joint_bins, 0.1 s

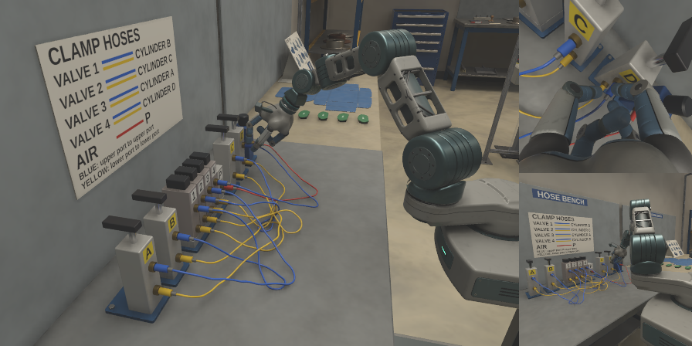R joints -19 68 39 84 -30 28 63, 692 -260 119, 59 -1 -81, -1 -100 0, 19, tips 0 -20 158, 26 0 160, 0 18 158, 23 0 99. Torso joints 576. Base. Camera 407 831 606, 22 -86 -46, -97 -24 -1

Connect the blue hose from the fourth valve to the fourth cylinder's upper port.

128 128 128 128 128 128 128 24 128 128 128 128 128 128 128 128 128 128 128 128 128 128 128 128
